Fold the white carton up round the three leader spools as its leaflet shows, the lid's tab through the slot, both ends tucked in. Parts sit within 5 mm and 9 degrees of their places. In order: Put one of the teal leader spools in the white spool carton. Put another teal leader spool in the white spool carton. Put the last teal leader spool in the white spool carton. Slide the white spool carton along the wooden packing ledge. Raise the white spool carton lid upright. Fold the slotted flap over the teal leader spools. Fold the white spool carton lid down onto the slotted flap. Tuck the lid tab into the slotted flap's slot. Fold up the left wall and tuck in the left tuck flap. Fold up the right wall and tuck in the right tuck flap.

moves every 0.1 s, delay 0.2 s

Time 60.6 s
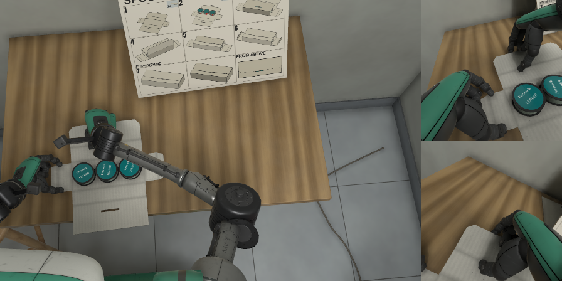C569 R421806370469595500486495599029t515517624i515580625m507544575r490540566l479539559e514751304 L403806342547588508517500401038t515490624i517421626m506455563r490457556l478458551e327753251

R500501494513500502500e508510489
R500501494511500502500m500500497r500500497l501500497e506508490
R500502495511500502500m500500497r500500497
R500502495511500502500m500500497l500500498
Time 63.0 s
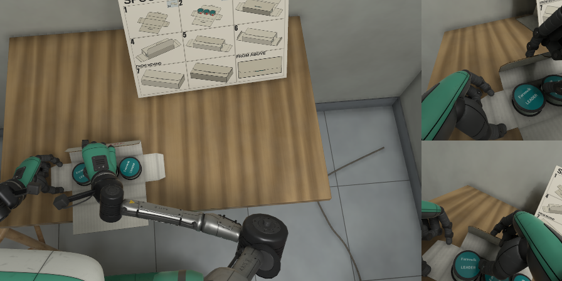C569 R424793347465591524488470595031t515516625i515581626m507544574r490540566l478540557e528756291 L403806342547588508517500401038t515491624i517421626m506455563r490457556l478458551e327753251

R503507481495500499500
R503510483493500499500t500497499i500499500
R501510494494500499500t500498500
R499508507495500499500t500498500i500500501
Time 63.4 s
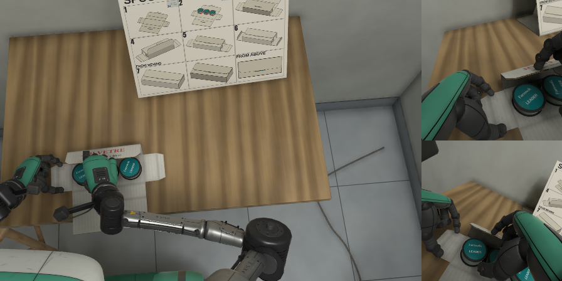C569 R425795338466592519487475596036t515512625i515584625m507544574r490540566l479539559e529758288 L403806342547588508517500401038t515491624i517421626m506455563r490457556l478458551e327753251

R498506516496500499500
R497504518t500499500
R498498514503500500500
R499491509508500502500t500499500i500501500
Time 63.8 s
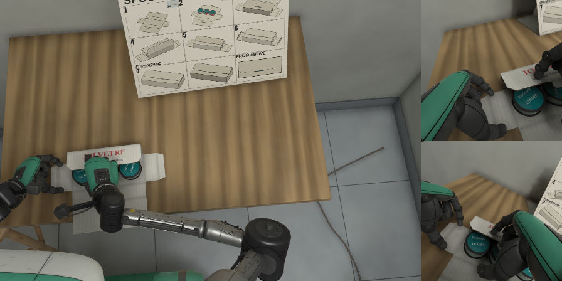C569 R425798340467593514487481597039t515510625i515584625m507544574r490540566l479539559e528757290 L403806342547588508517500401038t515491624i517421626m506455563r490457556l478458551e327753251

R499488506510500502500e503499499
R499487504512500502500t500498500i500501500e503499498
R501482496514500502500e506502494
R502479487514500503500e508504489 Le501501500
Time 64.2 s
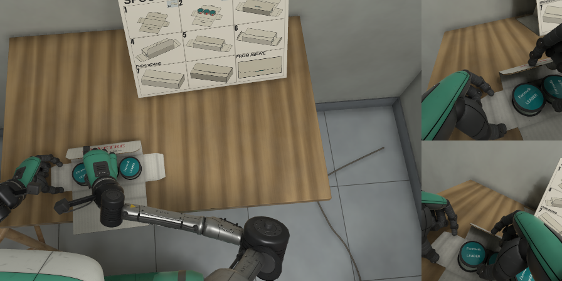C569 R424794345466591524487470595041t515509625i515586626m507544574r490540566l479539559e528757290 L403806342547588508517500401038t515491624i517421626m506455563r490457556l478458551e327753251

R503486479512500502500e508505486
R504494477509500501500e507505486
R503500484505500501500
hold
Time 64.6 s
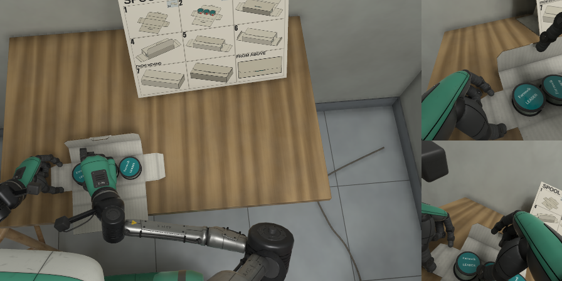C569 R425787339463584540488453587042t515508625i515586626m507544574r490540566l479539559e531759285 L403806342547588508517500401038t515491624i517421626m506455563r490457556l478458551e326752252

hold
R499500501
R500501498t500499500i500501500 L500506502
R503508488503501501500 L498498517499499500500
